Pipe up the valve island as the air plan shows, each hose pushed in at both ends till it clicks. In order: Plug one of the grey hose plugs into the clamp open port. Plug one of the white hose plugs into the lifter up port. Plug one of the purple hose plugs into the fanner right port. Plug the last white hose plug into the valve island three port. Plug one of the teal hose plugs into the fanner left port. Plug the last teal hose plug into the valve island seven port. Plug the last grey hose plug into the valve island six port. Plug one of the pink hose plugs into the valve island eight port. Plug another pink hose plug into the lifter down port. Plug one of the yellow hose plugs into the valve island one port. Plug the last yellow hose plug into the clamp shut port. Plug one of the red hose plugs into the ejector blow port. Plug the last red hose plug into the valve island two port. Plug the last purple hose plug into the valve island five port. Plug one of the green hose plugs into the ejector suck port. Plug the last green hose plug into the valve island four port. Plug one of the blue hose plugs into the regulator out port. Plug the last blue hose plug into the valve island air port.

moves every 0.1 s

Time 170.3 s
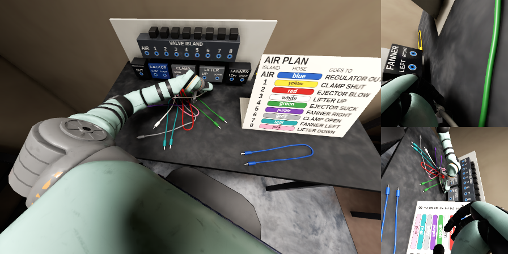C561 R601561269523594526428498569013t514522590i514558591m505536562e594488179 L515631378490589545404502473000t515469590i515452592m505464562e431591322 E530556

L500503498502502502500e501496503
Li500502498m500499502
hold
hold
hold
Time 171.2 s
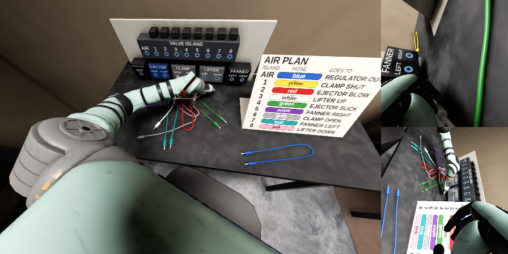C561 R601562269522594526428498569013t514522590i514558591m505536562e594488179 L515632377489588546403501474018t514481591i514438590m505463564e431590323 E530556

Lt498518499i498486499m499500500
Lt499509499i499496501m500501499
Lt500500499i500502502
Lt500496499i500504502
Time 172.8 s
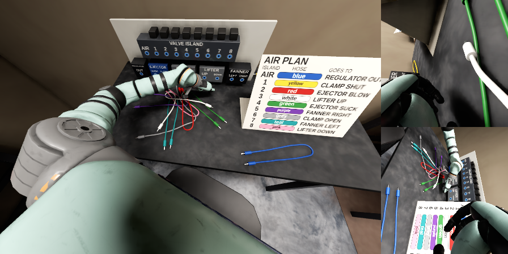C561 R601562269523594526428498569013t514522590i514558591m505536562e594488179 L515628377506587549401501510018t514483590i514441590m506463561e427583326 E530556

L499499500501516499500t500499500i500498500
L499498499501517500500t500501500i499496501
L499498499501517500500m500500501
L500498500500517500500
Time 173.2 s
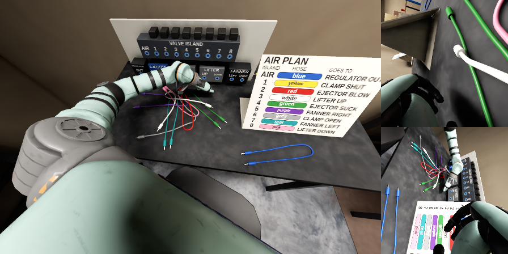C561 R601562269523594526428498569013t514522590i514558591m505536562e594488179 L515628377519586547406501535020t514484590i514437591m505464562e426580327 E530556

L500498500500517500500
L500498499501517499500
L500499499501517499500
L500499500501517500500
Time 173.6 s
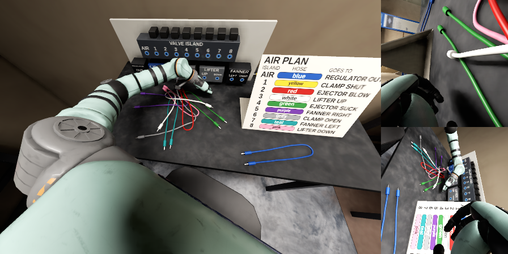C561 R601562269523594526428498569013t514522590i514558591m505536562e594488179 L516628377532586541419502559021t514484590i514437591m505464562e430579329 E530556

L501498500501517500500
L501498499501517500500
L501498499501515499500
L501498500501513499500
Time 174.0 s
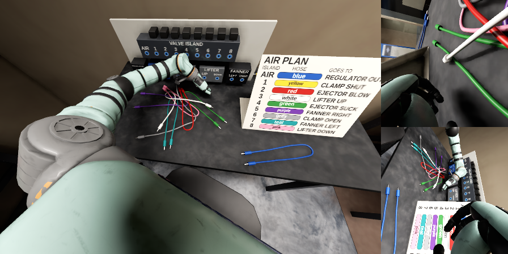C561 R601562269523594526428498569013t514522590i514558591m505536562e594488179 L517628377542585533436502577021t514484590i514437591m505464562e435577331 E530556

L500499500501510500500
L500498499501507500500
L500498499
L500498499500501501500
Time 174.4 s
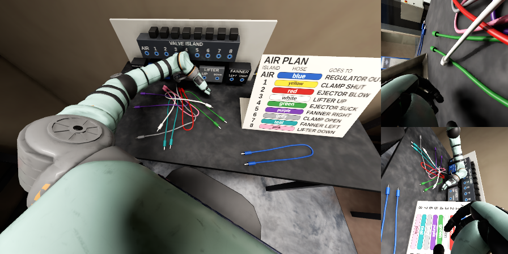C561 R601562269523594526428498569013t514522590i514558591m505536562e594488179 L517628377545584530443501582021t514484590i514437591m505464562e438576333 E530556

hold
hold
L499496494500503501500t500497500i500503500
L499494488500507502500t500498500i500502500
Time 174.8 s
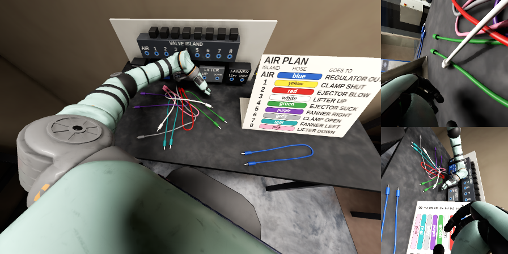C561 R601562269523594526428498569013t514522590i514558591m505536562e594488179 L517627376544585529445501583020t514483590i514438591m505464562e439575333 E530556

L500492483500511504500t500493499i501507498m500500498
L500490479499514505500t500497500i500503500m501500500
L500491479499516505500t501496499i501505498m500500499
L500493481499516506500t500502501i500500501m500500501
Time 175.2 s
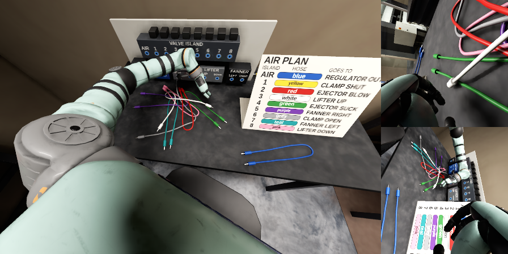C561 R601562269523594526428498569013t514522590i514558591m505536562e594488179 L517624367543588518466497594011t514478590i515444590m505464562e439571335 E530556

L500494483499515506500t501500500i500502500
L500495484499515505500t500495498i501507498m500500498
L500497486499516506500t500500501i500499500m500500501
L500498489499516506500t500502501m500500501
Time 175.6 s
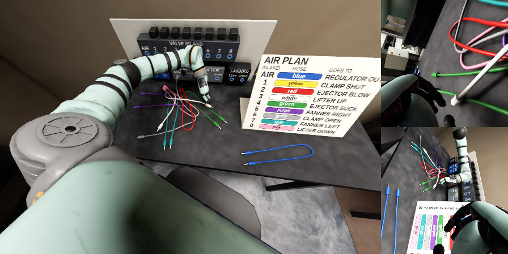C561 R601562269523594526428498569013t514522590i514558591m505536562e594488179 L517623361538592507489497599009t514477590i515446590m505464562e444567337 E530556

L500500490499515506500t500503501i499495502
L500502490499515506500
L500504490499516505500
L500505492499515505500
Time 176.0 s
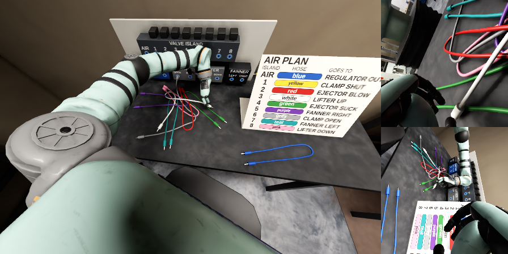C561 R601562269523594526428498569013t514522590i514558591m505536562e594488179 L517625357532595498510498599013t514479590i514442592m505464562e453564338 E530556

L500504494500513505500
L500504496500512505500
L500505497499509504500
L500504498500506502500
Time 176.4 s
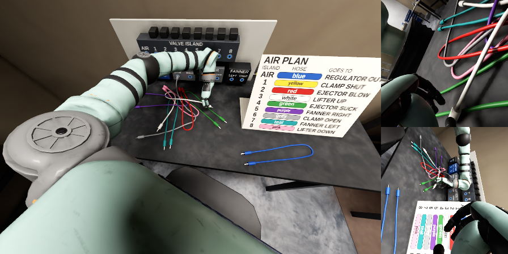C561 R601562269523594526428498569013t514522590i514558591m505536562e594488179 L517628355525597492528501596013t514479590i514442592m505464562e462563338 E530556

L499501499501504501500
hold
L499498499500500500500
hold
hold
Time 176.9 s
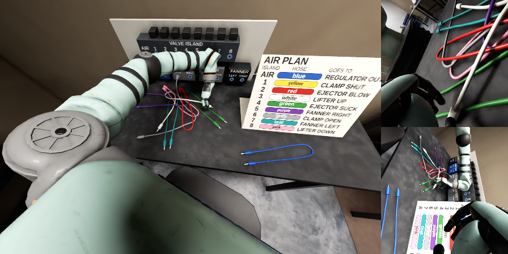C561 R601562269522594526428498569013t514522590i514558591m505536562e594488179 L517628355524597492531501595013t514479590i514442592m505464562e463563338 E530556

L500500499
L500502499
L500504499
L500505499500501500500
